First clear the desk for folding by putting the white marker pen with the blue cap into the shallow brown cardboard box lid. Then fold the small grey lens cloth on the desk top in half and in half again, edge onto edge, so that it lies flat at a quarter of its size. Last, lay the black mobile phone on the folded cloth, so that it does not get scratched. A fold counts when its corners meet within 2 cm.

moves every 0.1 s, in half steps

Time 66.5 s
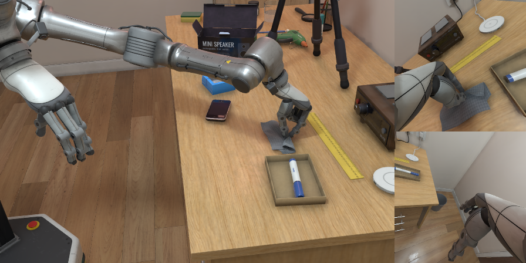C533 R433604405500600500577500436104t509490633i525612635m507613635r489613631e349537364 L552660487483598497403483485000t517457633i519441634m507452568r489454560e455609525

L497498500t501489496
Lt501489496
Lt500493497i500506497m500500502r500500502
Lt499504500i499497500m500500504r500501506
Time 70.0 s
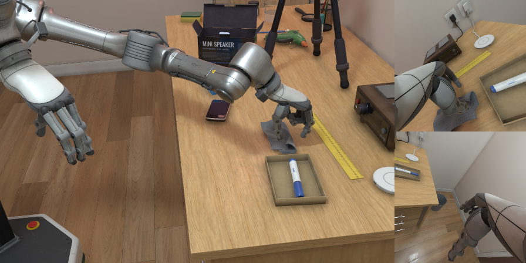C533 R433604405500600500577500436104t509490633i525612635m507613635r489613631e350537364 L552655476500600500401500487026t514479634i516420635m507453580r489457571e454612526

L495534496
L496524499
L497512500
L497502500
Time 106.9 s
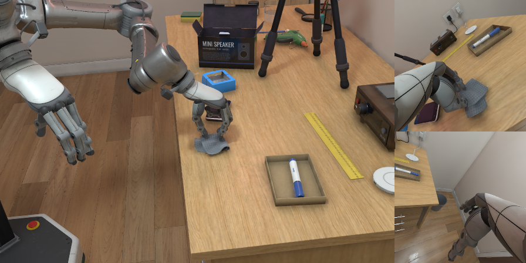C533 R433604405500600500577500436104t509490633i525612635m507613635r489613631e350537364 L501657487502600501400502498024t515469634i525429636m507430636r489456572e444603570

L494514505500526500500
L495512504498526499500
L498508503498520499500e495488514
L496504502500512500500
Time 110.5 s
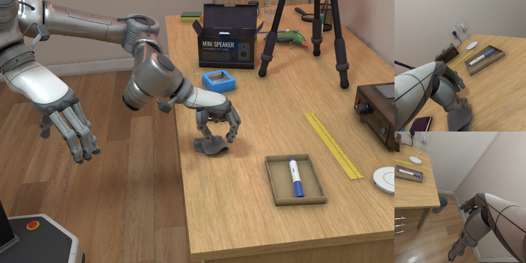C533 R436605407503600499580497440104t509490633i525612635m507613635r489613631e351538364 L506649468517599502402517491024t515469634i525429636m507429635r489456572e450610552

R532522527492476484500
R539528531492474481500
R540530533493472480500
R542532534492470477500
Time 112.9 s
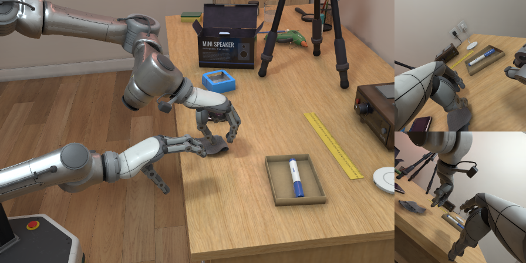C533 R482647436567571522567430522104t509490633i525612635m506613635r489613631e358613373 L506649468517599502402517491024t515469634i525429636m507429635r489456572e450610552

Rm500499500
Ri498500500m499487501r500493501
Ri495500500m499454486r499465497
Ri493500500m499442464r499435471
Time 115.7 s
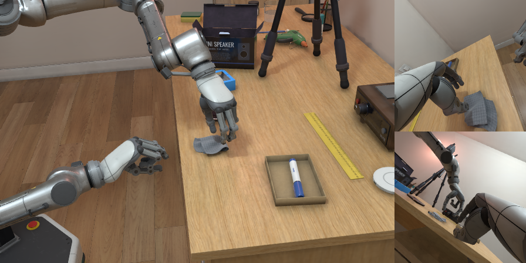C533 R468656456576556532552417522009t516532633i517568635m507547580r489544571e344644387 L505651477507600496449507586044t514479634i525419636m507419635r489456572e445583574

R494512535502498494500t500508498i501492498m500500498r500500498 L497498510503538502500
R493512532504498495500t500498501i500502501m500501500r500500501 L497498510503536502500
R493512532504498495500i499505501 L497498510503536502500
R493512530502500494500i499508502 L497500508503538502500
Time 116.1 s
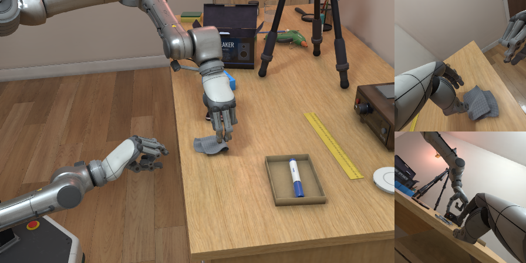C533 R467659463578552534548415521012t515531634i517570635m507547580r489544571e343648393 L505652479505600497474504597044t514479634i525419636m507419635r489456572e446578573

R494508528502500494500m500500501 L497500508505538504500
R495508526 L497498508505538504500
R495508526502498497500 L496500505503538502500
R496510522502498497500 L496502505503536502500
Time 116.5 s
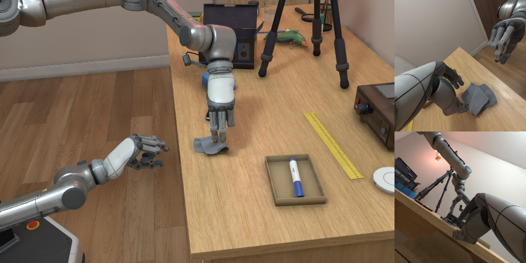C533 R467662469579550535546413520014t515529634i517571635m507547580r489544572e342652399 L505652480502600498502502600044t514479634i525419636m507419635r489456572e448581569

R496506519501498496500 L496502505505534504500
R495504516 L497508508505530504500
R496504512501500498500 L497520508503520502500
R497502510501500498500 L497528508502510501500
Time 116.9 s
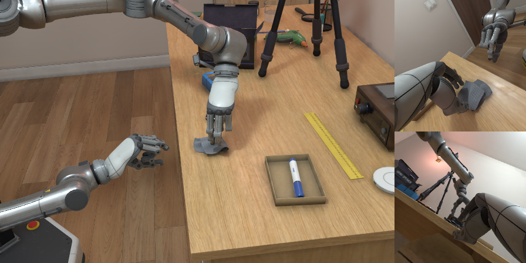C533 R467663472580548536544412520014t515529634i517571635m507547580r489544572e342653403 L504656482500600500521500598044t514479634i525419636m507419635r489456572e450585564

R497500510 L496530505
R497500508501500498500 L496524502
R498500503 L496512499
hold
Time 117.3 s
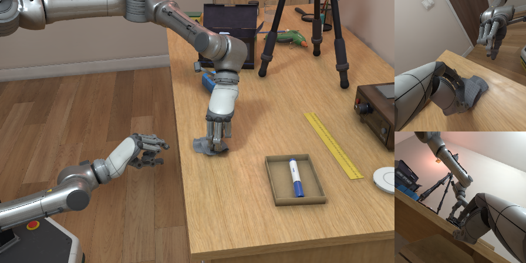C533 R467663474580547536543412519014t515529634i517571635m507547580r489544572e342653404 L504660482500600500522500598044t514479634i525419636m507419635r489456572e451588563

hold
hold
hold
R496496499
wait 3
L497498500
L497502500
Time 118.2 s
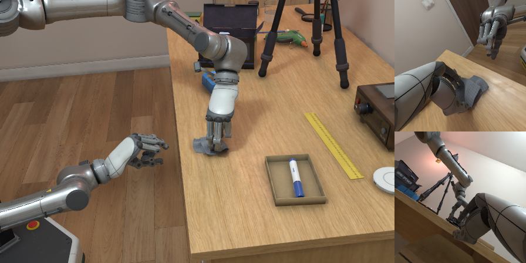C533 R466663474580547536543412519014t515529634i517571635m507547580r489544572e342654404 L504660482500600500521500598044t514479634i525419636m507419635r489456572e451588564

hold
hold
L493496500
L480496497
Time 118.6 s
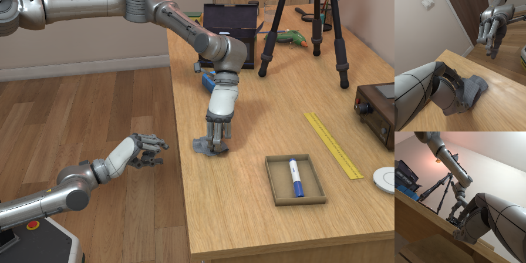C533 R466663474580547536543412519014t515529634i517571635m507547580r489544572e342654404 L504661482500600500521500598044t514479634i525419636m507419635r489456572e450588564

L470498497
L464498498
L464498498
L462500497
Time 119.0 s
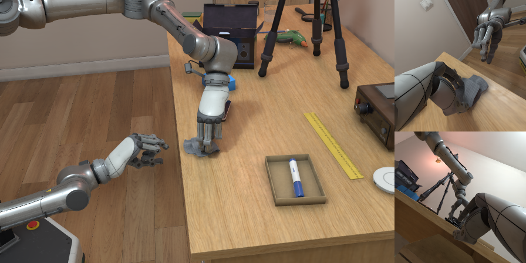C533 R466663474580547536543412519014t515529634i517571635m507547580r489544572e342653404 L497661482500600500521500598044t514479634i525419636m507419635r489456572e449587568

L464500495
L467498498
L476498499
L486498499
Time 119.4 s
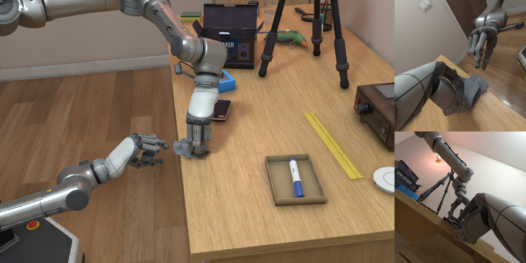C533 R466663474580547536543412519014t515529634i517571635m507547580r489544572e342653404 L491661481500600500521500598044t514479634i525419636m507419635r489456572e447585570

R497498500
hold
hold
R507498510t501503500i500499500
R516498522t500507499i500494499m500500499r500500499
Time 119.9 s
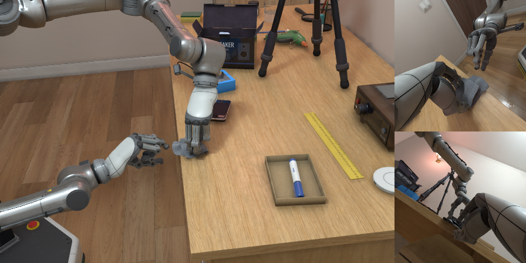C533 R467663474580547536543412519013t515530634i517571635m507547580r489544572e343653405 L490661481500600500521500598044t514479634i525419636m507419635r489456572e447585571

R522498524t500502500i499499500m500499500r500499500e536478519
R523498520
R523498512i500502500
R518498513
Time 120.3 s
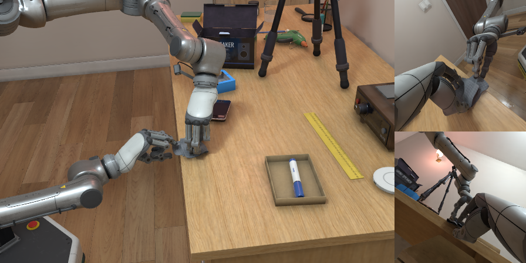C533 R472664479580547537543412519009t516532634i516569635m507547580r489543571e349649409 L490661481500600500521500598044t514479634i525419636m507419635r489456572e447585570

R508498506m500501500r500501500
hold
hold
Rt501504500i500498500
Rt501505500i500497500
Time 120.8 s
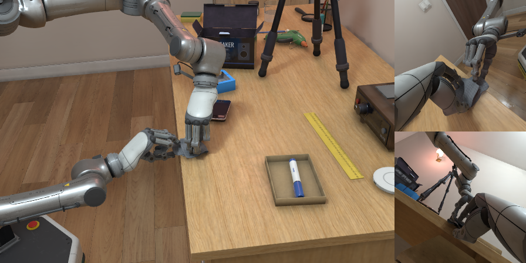C533 R474664480580547536543412519010t516532634i517570635m507547580r489544571e351649410 L490661481500600500521500598044t514479634i525419636m507419635r489456572e447585571

Rt501505500i500497500
Rt501505500i500496500
Rt501504500
Rt501504500i500496500
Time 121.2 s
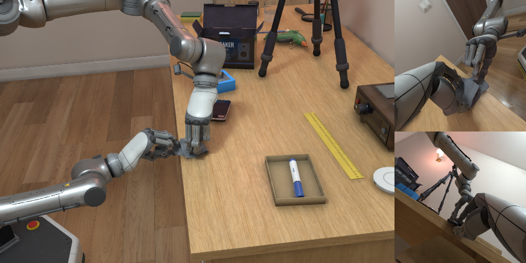C533 R474664480580547536543412519001t517539634i517565635m507547580r489544572e351649410 L490661481500600500521500598044t514479634i525419636m507419635r489456572e447585571

Rt500504500i500496500
Rt501504500
Rt501504500i501496500
Rt501504500i501496500
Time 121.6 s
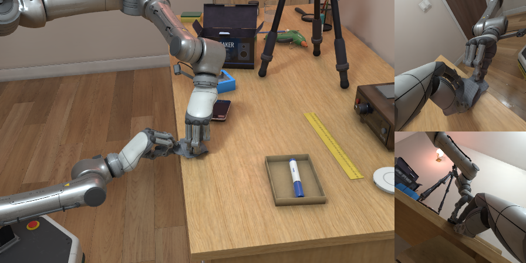C533 R474664480580547536543412519000t517544634i517561635m507547580r489544572e351649410 L490661481500600500521500598044t514479634i525419636m507419635r489456572e447585571

Rt501504500i501496500
Rt501505500i500495500
Rt501506500i500494500
Ri501493498
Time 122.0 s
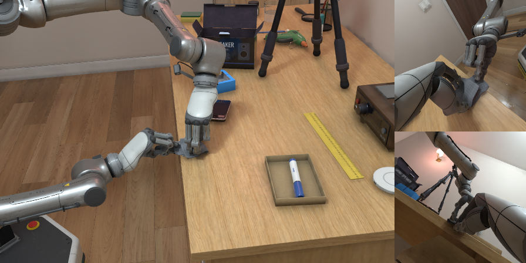C533 R474664480580547536543412519000t517544636i517560637m507547580r489544572e351649410 L490661481500600500521500598044t514479634i525419636m507419635r489456572e447585571

Ri501495499
Rt502512496i502490497m500500499r500500499
Rt502518494i502485495m500500496r500500497
Rt503521493i503481493
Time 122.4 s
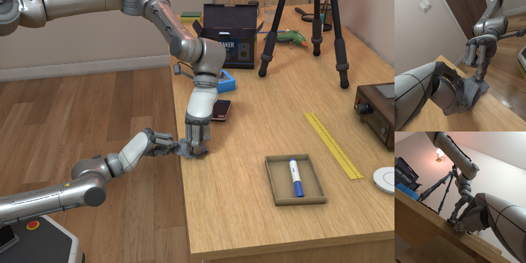C533 R474664480580547536543412519000t517544636i518557636m507547579r489544570e351649410 L490661481500600500521500598044t514479634i525419636m507419635r489456572e447585571

R500492497499496502500t503521492m500500497r500500497
R502484494498494503500t502521492m500500497r500500497
R505480494496490505500t502521493m500500497r500500497e535454464
R506482492498486506500t503521493m500500497r500500497e544438458
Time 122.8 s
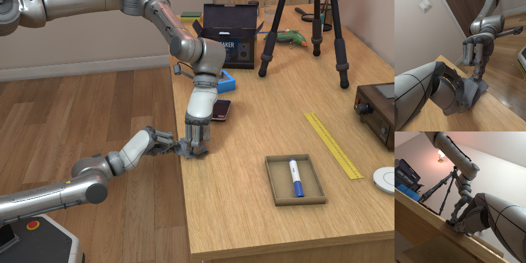C533 R474662479578550539544413523000t517543636i518557636m507548575r490544566e354644406 L490661481500600500521500598044t514479634i525419636m507419635r489456572e447585571

R508484489497486508500t503522493m500500497r500500497e547430460
R508486489494486508500t503521493m500500497r500501497e546428465
R506488489495486506500t503521493m500500497r500501497e540436473
R503492492496490505500t503521493m500500497e529452484
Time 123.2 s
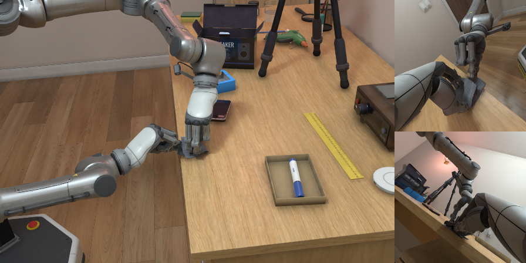C533 R476659477571555545546416530000t517544636i518557636m507548571r489545563e363631398 L490661481500600500521500598044t514479634i525419636m507419635r489456572e447585571

R501494496t503521493m500501497r500501498
R498494499499498502500t503521493
Rt503521493r499501499
Rt503521493r499501499
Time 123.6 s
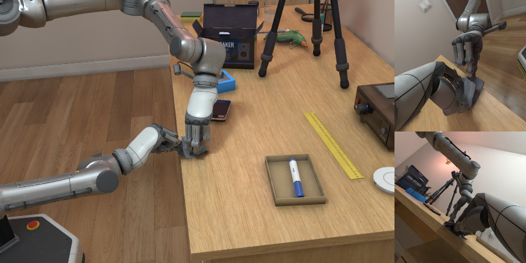C533 R477659476569556546546417531000t517544636i518557636m507549568r489546561e364627396 L490661481500600500521500598044t514479634i525419636m507419635r489456572e447585571

Rt503521493
R499492502t503521493
R502484501500498500500t503521493
R503480502t503521493
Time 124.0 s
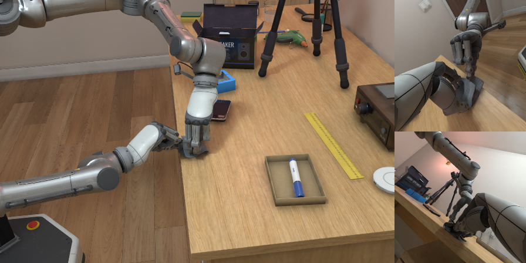C533 R477657477568556547546417532000t517544636i518557636m507549568r488546560e365626396 L490661481500600500521500598044t514479634i525419636m507419635r489456572e447585571

R503482502t503521493
R500488503t503521493
Rt503521493
Rt503521493
Rt503521493
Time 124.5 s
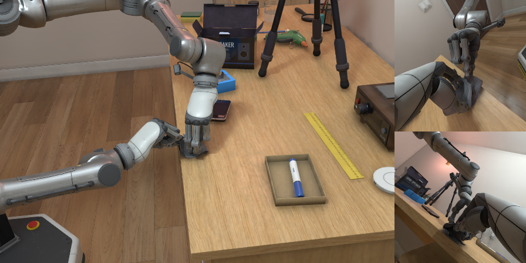C533 R478656477568556547546417532000t517544636i518557636m507549568r488546560e366624396 L490661481500600500521500598044t514479634i525419636m507419635r489456572e447585571

R496496499501498498500t503521493
R498500496501496498500t503521493
R500504493500492500500t503521493
R502508491500488500500t503521493
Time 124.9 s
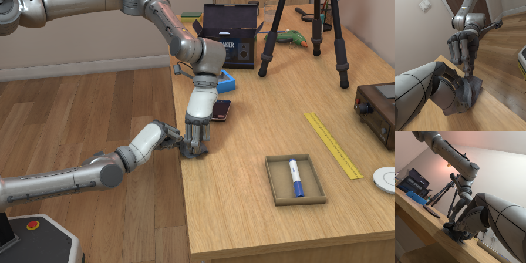C533 R478656476566556550544417533000t517544636i518557636m507549568r488546560e367622396 L490661481500600500521500598044t514479634i525419636m507419635r489456572e447585571

R503508490500488500500t503521493
R500512490499492502500t503521493
R496514492499494502500t503521493
R496508495t503521493
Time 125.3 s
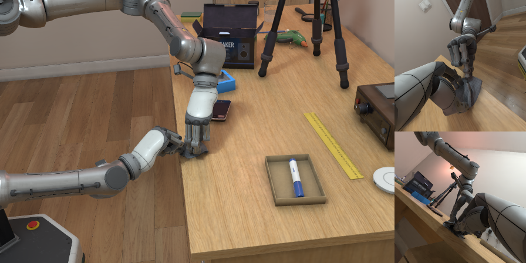C533 R478659474563556554543417536000t517544636i518557636m507549568r488546560e370617397 L490661481500600500521500598044t514479634i525419636m507419635r489456572e447585571

Rt503521493
Rt503521493
Rt503521493
Rt503521493
Rt503521493
Rt503521493 L497496500494500501500
Rt503521493 L498494503488500503500
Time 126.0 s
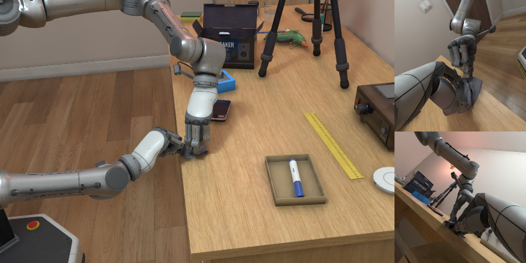C533 R478660474563556554543417536000t517544636i518557636m507549568r488546560e371617397 L490661481500600500522500598044t514479634i525419636m507419635r489456572e447585571

R497498500t503521493 L498494506480500503500
Rt503521493 L500492507475500504500
Rt503521493 L501492506474500505500
Rt503521493 L501492506475500506500
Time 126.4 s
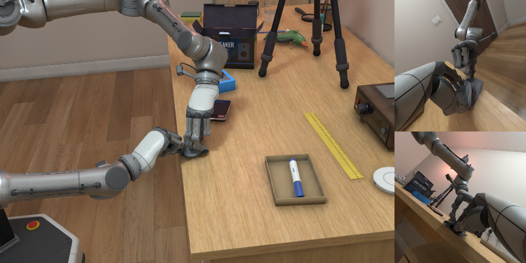C533 R478660475563556554543417536000t517544636i518557636m507549568r488546560e371617397 L491659482497598482521519596044t514479634i525419636m507419635r489456572e444587575

Rt503521493 L498494503481500506500
Rt503521493 L498494503486500502500
Rt503521493
Rt503521493
